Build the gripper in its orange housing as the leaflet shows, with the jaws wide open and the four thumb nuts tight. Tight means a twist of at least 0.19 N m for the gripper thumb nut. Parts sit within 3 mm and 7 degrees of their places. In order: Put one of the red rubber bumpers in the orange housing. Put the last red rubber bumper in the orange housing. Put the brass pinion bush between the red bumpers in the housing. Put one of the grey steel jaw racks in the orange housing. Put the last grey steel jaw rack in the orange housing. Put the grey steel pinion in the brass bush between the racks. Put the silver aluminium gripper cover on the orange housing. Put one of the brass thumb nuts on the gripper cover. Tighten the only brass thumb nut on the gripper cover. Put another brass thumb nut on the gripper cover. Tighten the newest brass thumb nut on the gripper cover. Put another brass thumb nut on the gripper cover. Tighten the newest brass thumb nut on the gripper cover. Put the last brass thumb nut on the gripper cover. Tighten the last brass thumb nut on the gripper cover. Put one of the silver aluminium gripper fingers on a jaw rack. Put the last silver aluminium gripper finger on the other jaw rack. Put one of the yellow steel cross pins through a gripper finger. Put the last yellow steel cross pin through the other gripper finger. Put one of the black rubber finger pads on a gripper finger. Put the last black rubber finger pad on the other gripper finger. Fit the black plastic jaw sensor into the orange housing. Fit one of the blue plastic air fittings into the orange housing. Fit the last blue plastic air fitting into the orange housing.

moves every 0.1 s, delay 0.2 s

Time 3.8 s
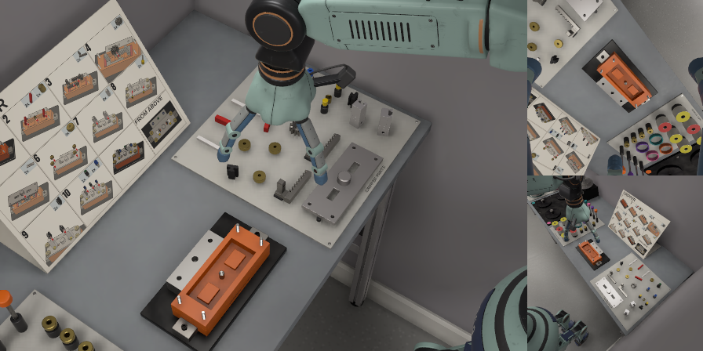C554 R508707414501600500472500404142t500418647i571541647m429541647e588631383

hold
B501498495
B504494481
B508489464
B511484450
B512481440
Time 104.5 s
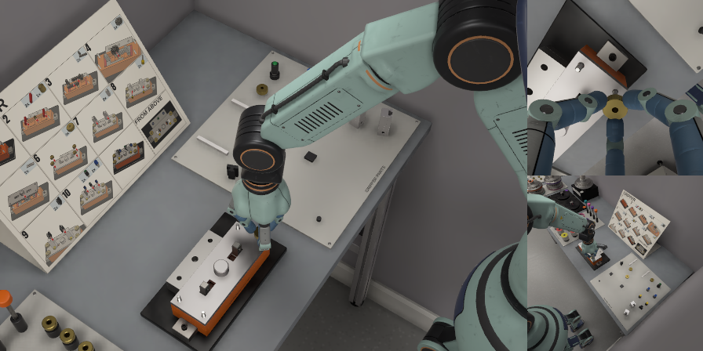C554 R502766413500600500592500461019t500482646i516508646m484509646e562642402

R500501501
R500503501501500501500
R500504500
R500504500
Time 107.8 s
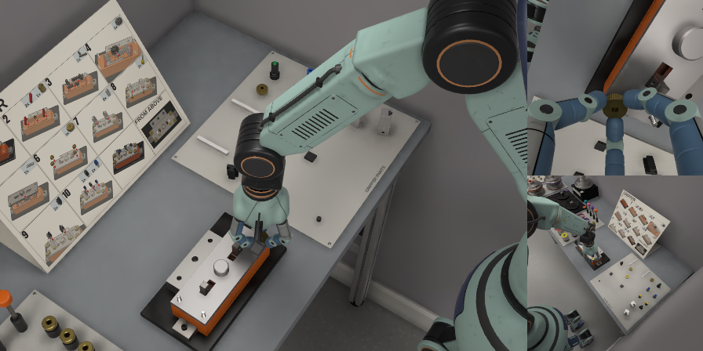C554 R502770413500600501430499572020t500482646i516508647m484508646e560644403

R500500501500554500500
R500499501500555500500
R500500501500555500500
R500500500500555500500
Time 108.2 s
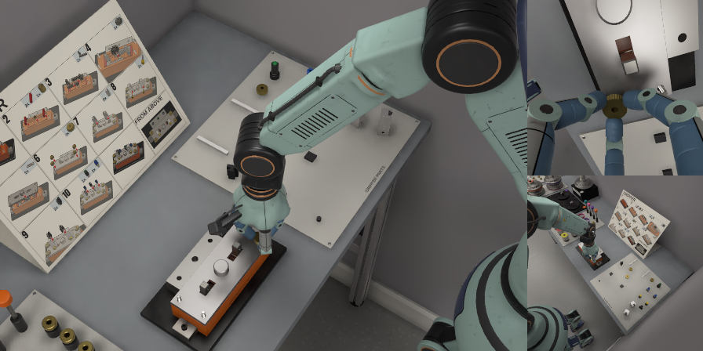C554 R502770413500600500505500600020t500482646i515508646m484508646e560644403

R500499500500554500500
R500499500500555500500
R500500500500552500500
R500500500500544500500
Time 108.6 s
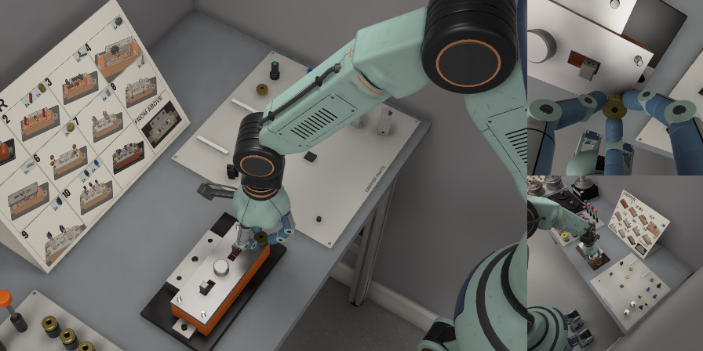C554 R502770413501600500577500564020t500482646i515508646m484508646e560644403

R500499500500534500500
R500499500500518500500
R500500500500506500500
hold
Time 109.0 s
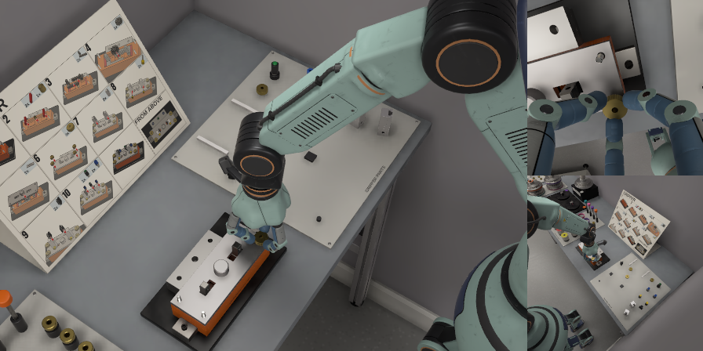C554 R502770413500600500599500510020t500482646i515508647m484508646e560644403

hold
Rt500507497i493495496m507496496
Rt500502499i497498499m503499499
Rt500499500i501501500m499500500
Rt500497500i503501500m497501500
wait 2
R500499500500498500500t500499500i501501500m500501500
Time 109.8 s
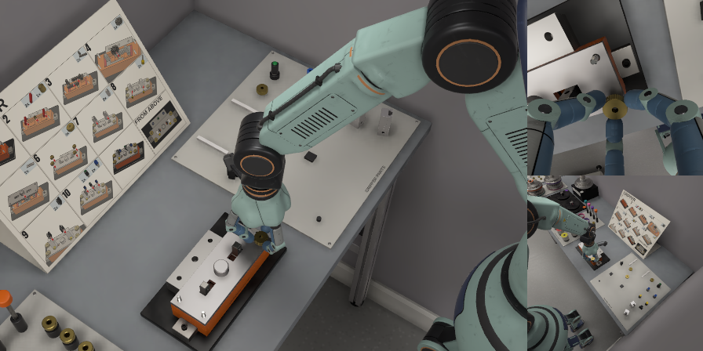C554 R502770413500600500600500508025t500480646i518510647m481510646e560644403

R500497500500488500500
R500496500500475500500
R500497500500460500500
R500499500500450500500
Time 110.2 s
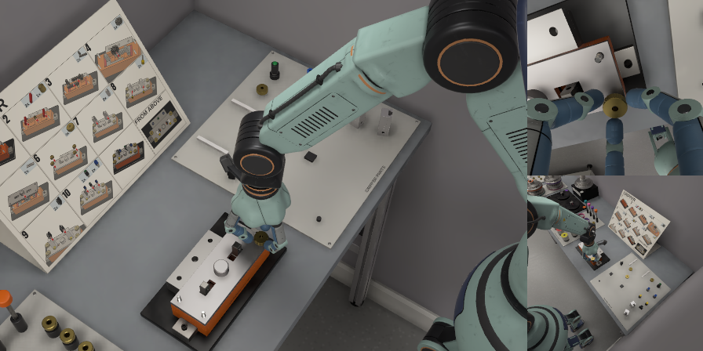C554 R502769413500600500596500527027t500479646i519510647m481511646e560643403

R500500500500446500500
R500500500500446500500
R500500500500445500500
R500500500500444500500
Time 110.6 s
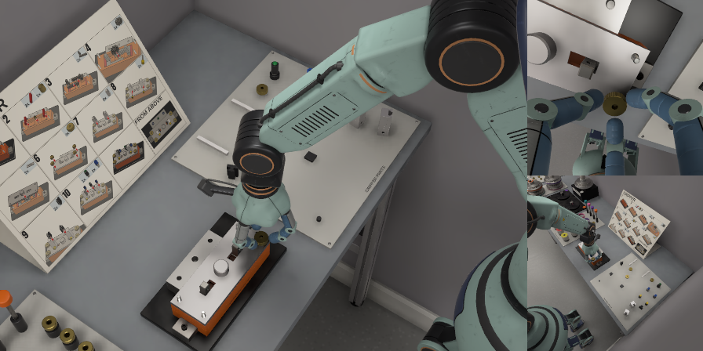C554 R502769413501600500550500587027t500479646i519510647m481511646e560643403

R500500500500446500500
R500500500500445500500
R500500500500445500500
R500500500500445500500
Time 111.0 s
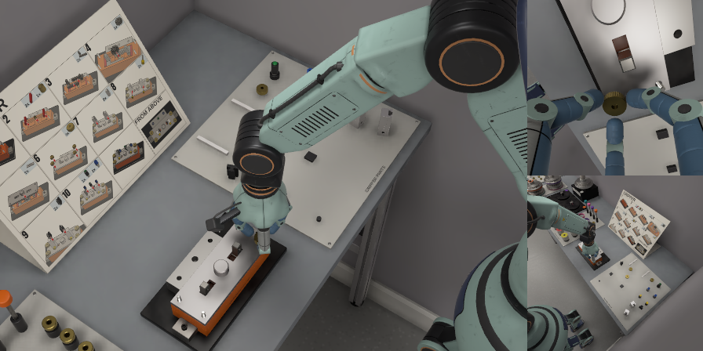C554 R502769413501600500469500595027t500479646i519510647m481511646e560643403

R500500501500446500500
R500500501500445500500
R500500500500446500500
R500500500500445500500
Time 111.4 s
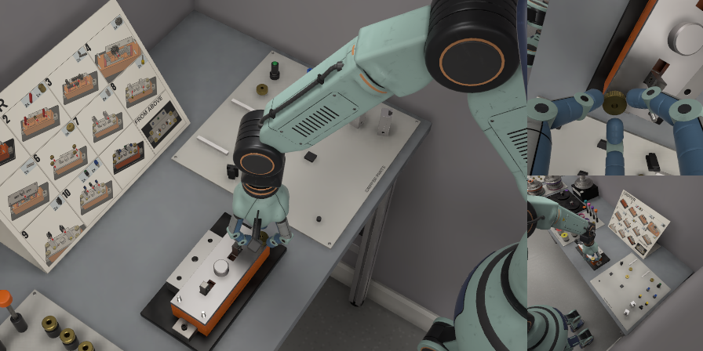C554 R502769413500600500409500542027t500479646i519510647m481511646e560643403

R500500500500444500500
R500500500501445500500
R500500500501446500500
R500500499500445500500
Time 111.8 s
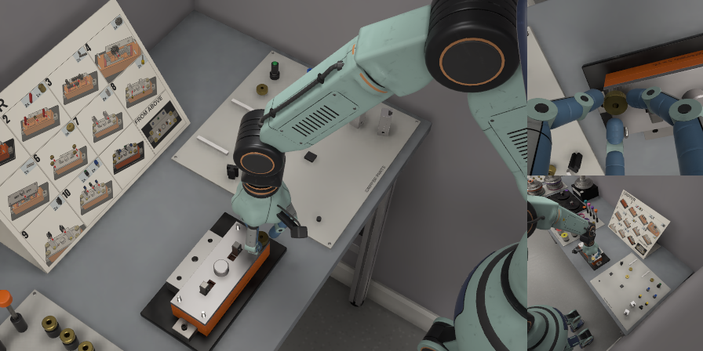C554 R502769413500600500408500461027t500479646i519510647m481511646e561643403

R500500500500445500500
R500500500500445500500
R500500500500444500500
R500500500501445500500
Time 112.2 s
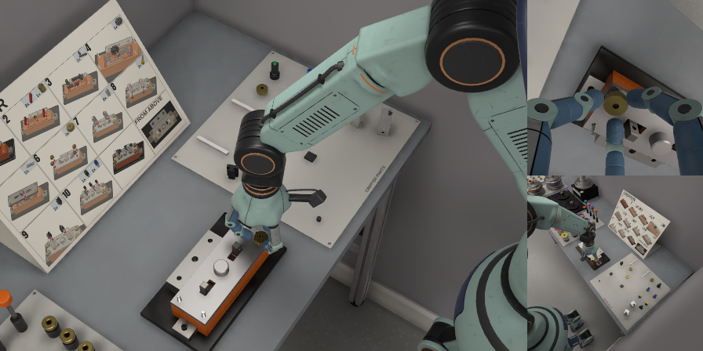C554 R502769413500600500466500406027t500479646i519510647m481511646e561643403

R500500500501446500500
R500500500500446500500
R500500500500444500500
R500500500500446500500
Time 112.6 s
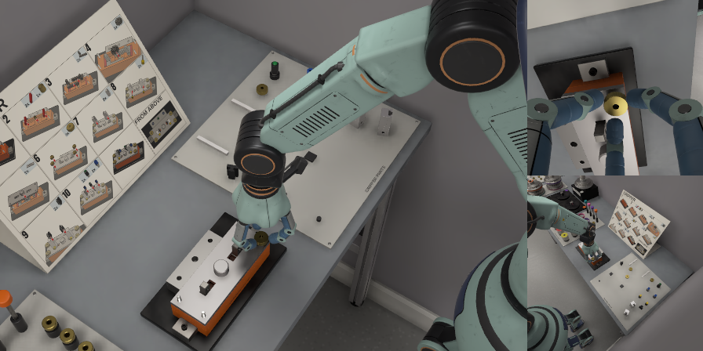C554 R502769413500600500546500411027t500479646i519510647m481511646e560643403

R500502500500456500500
R500504500500467500500
R500503500500481500500
hold
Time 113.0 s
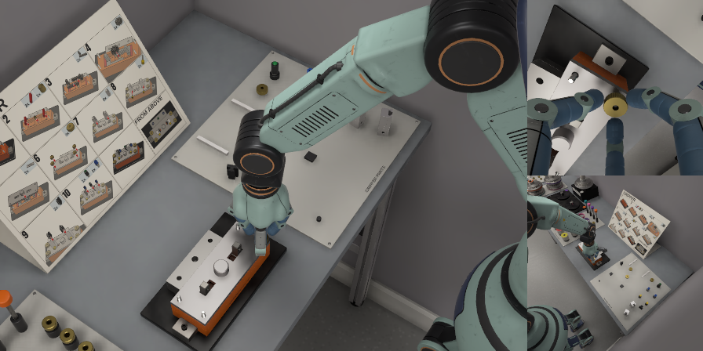C554 R502770413500600500591500459027t500479646i519510647m481511646e560644403

hold
Rt500505500i495498500m503498501
hold
Rt500505500i495497500m504498500
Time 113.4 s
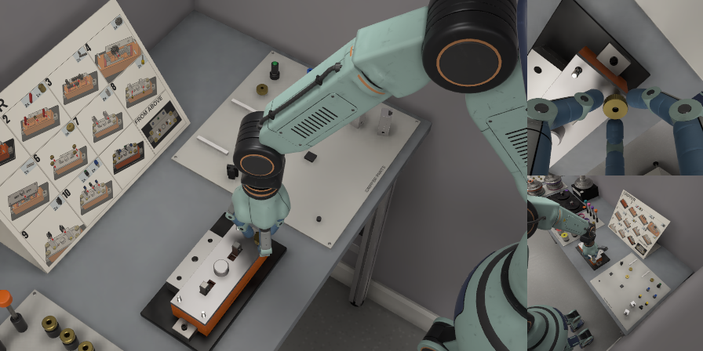C554 R502770413500600500593500464025t500480646i518510647m482510646e560644403

Rt500501500i498499499m502499499
R500501500t500504498i494496497m506497497
Rt500507496i490494494m510494495
R500500500500502500500t500509496i488493494m512493494
R500500500500512500500
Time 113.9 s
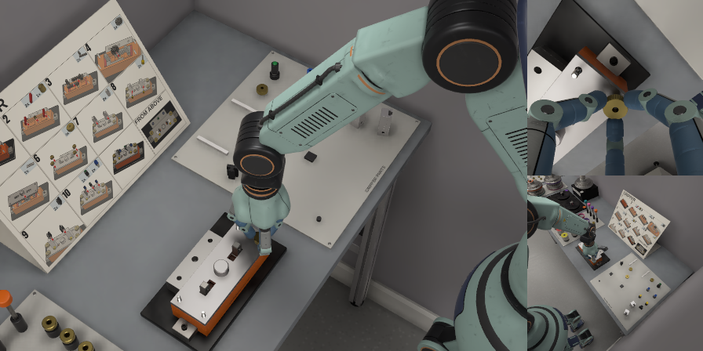C554 R502770413500600500593500464020t500483646i515509647m484509647e560644403

R500500500500526500500
R500500500500540500500
R500500500500549500500
R500500500500554500500
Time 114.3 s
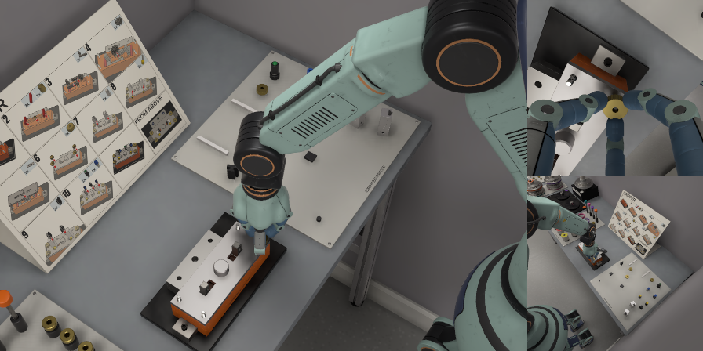C554 R502770413500600500574500433019t500483646i515508647m484509646e560644403

R500500500500556500500
R500500500500555500500
R500500500500555500500
R500500500500555500500
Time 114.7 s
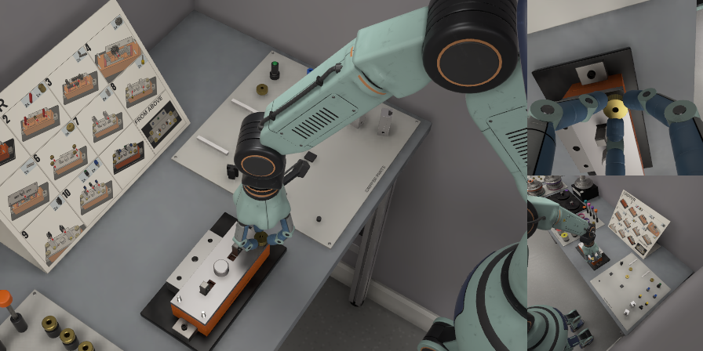C554 R502770413500600500501500400019t500483646i515508647m484509646e560644403

R499500500500554500500
R499500500500555500500
R500500500500556500500i488495494m509493495
R500500501499555500500
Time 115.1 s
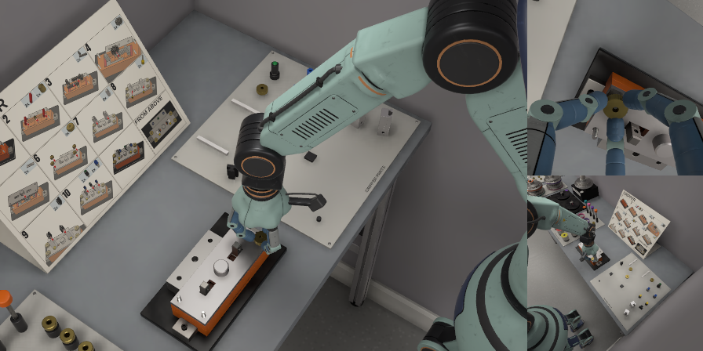C554 R502770413500600501427501432019t500483646i516508647m485509646e560644403

R500500501499556500500
R500500501500555500500
R500500500500554500500
R500500501500555500500
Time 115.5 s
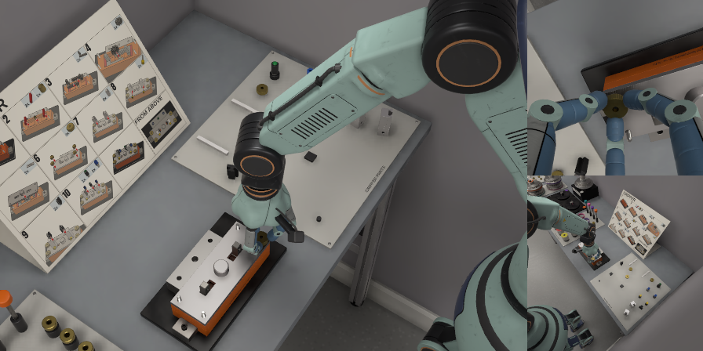C554 R502770413501600500400501509019t500483646i516508647m485509646e560644403

R500500501500556500500
R500500501500554500500
R500500501500556500500
R500500501500555500500
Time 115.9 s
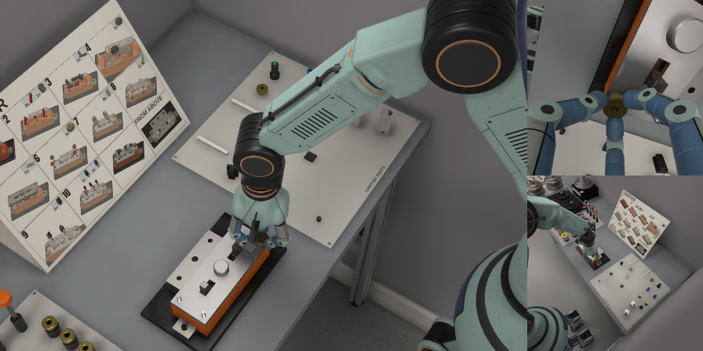C554 R502770413501600500439501579019t500482647i516508647m484509646e560644403

R500501501500555500500
R500501501500556500500
R500500501500556500500
R500500500500555500500
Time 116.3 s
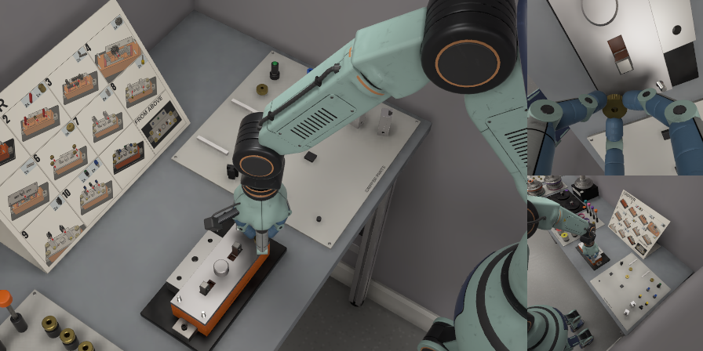C554 R502771413501600500518500598019t500482647i515508646m484508646e559644403

R501500500501555500500
R501500500501555500500
R500501500500553500500
R500500500500545500500
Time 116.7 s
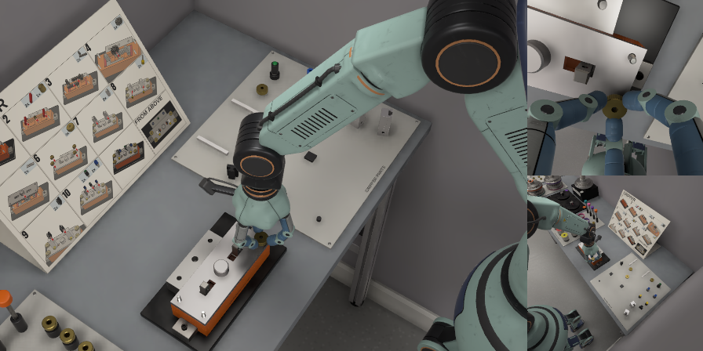C554 R502770413500600500584499554019t500482647i515508646m484508646e560644403

R500500500500534500500
R500500500500518500500
R500500500500506500500
hold
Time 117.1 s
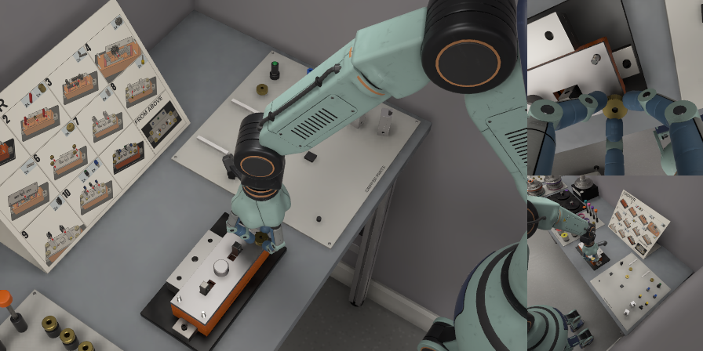C554 R502771413500600500600500505019t500483647i515509646m484508646e560644403

hold
Rt500505498i495497498m505497498
Rt500501500i499500500m501500500
Rt500498500i502501500m498501500
Rt500496500i503502500m497501500
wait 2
Rm500501500
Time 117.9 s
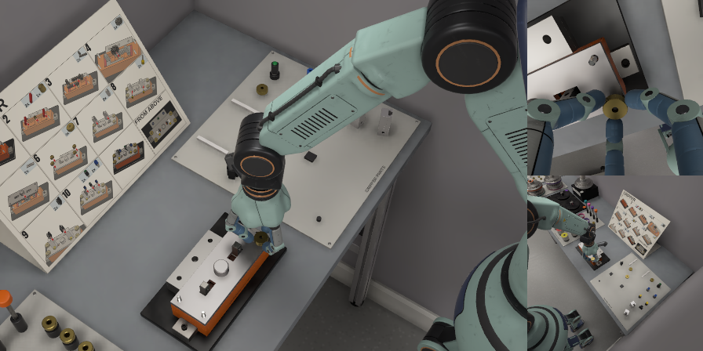C554 R502771413500600500600500505027t500479647i518511647m481510647e560644403

hold
R500499500500493500500
R500497500500481500500
R500496500500467500500
R500497500500455500500
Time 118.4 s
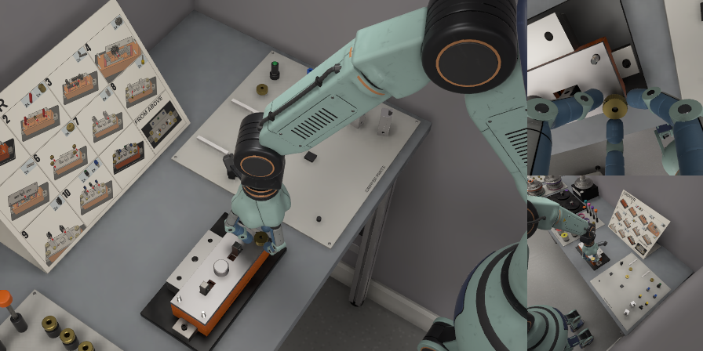C554 R502770413500600500598500518027t500478647i518511647m481511647e560644403

R500499500500447500500
R500500500500445500500
R500500500500445500500
R500500500500445500500
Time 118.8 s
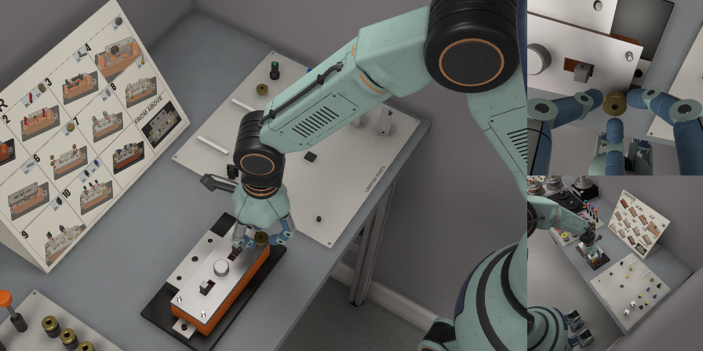C554 R502769413500600500560500580027t500478647i518511647m481511647e560643403

R500500500500445500500
R500500501500445500500
R500500501500445500500
R500500500500444500500
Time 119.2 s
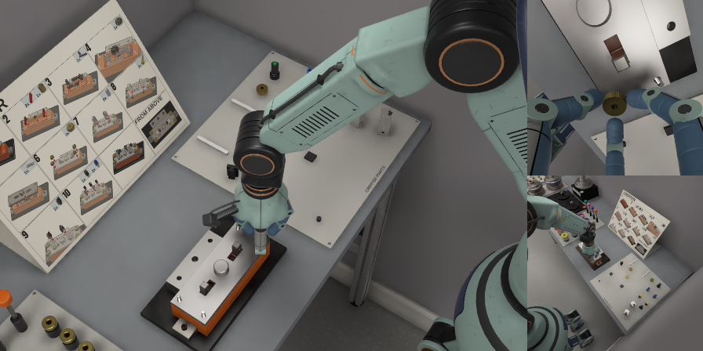C554 R502769413500600500482500598027t500478647i518511647m481511647e560643403

R500500499500445500500
R500500500500444500500
R500500500500445500500
R500500500501444500500
